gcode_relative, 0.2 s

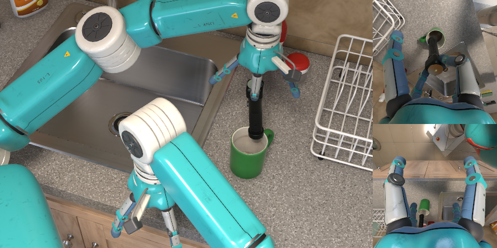R 291 5 422, 0 0 -100, 0 100 0, 126, tips 0 -73 123, 72 0 123, 0 72 123, -72 0 123. L 573 181 425, 1 1 -100, -60 -80 -2, 29, tips 0 20 123, 76 0 122, 0 -22 123, -84 0 118. Camera 127 -442 1215, 28 58 -77, 90 -43 0

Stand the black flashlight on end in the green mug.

T2 G91 G1 X0.2 Y-1.7 Z-6.1 A0.2 B0.1 C0.0 S13.8
